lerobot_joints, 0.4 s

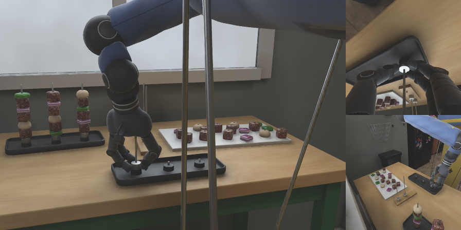R joints 69 3 -112 92 -84 -39 136, 624 73 40, 30 -23 -93, 62 78 1, 17, tips 0 -21 176, 15 20 178, -15 18 177. Torso joints 944. Camera -246 346 414, 89 -38 -26, -39 -92 2
{"j1.pos": 69.2, "j2.pos": 3.3, "j3.pos": -112.4, "j4.pos": 92.4, "j5.pos": -83.9, "j6.pos": -39.2, "j7.pos": 136.1, "grip.pos": 11, "thumb_x.pos": 0.0, "thumb_y.pos": -20.7, "thumb_z.pos": 176.0, "index_x.pos": 15.2, "index_y.pos": 19.7, "index_z.pos": 177.5, "middle_x.pos": -15.2, "middle_y.pos": 17.8, "middle_z.pos": 177.1, "t1.pos": 944.2}

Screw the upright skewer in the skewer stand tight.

{"j1.pos": 70.6, "j2.pos": 1.5, "j3.pos": -114.1, "j4.pos": 91.0, "j5.pos": -84.1, "j6.pos": -35.5, "j7.pos": 141.6, "grip.pos": 18, "thumb_x.pos": 0.0, "thumb_y.pos": -27.2, "thumb_z.pos": 176.3, "index_x.pos": 15.2, "index_y.pos": 26.0, "index_z.pos": 177.5, "middle_x.pos": -15.2, "middle_y.pos": 25.0, "middle_z.pos": 177.2, "t1.pos": 943.1}
